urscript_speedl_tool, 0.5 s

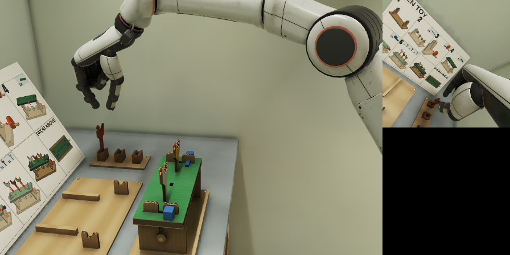R -220 351 940, 1 99 14, -98 -2 22, 5, tips 21 47 176, 22 86 178, 9 62 105, -14 57 94, -30 56 84. Base. Camera 534, 0 41 91, 100 1 0

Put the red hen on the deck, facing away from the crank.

speedl(in_tool([-0.056, 0.054, 0.078, 0.00, 0.01, 0.00]), a=5)
rq_move(245)
set_thumb([0.000, 0.000, 0.000])
set_index([0.000, 0.000, 0.000])
set_middle([0.000, 0.000, 0.000])
set_ring([0.000, 0.000, 0.000])
set_little([0.000, 0.000, 0.000])
set_base([0.000, 0.000, 0.000])
